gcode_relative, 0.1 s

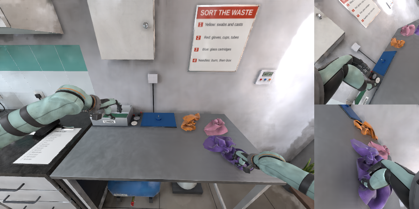R 468 -434 16, 5 0 -100, 100 0 5, 0, tips 14 37 102, 17 49 105, 4 46 104. L 511 204 314, 27 -11 -96, -88 37 -29, 30, tips 13 -18 105, 18 -61 105, 3 -60 105. Base. Head 1 27. Camera 108 2 599, 87 2 -50, 2 -100 0

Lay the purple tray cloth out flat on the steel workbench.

T1 G91 G1 X-0.1 Y2.3 Z10.3 A0.0 B-0.5 C0.0 S0.4
T2 G91 G1 X0.0 Y0.0 Z0.0 A0.0 B0.0 C0.0 S29.9
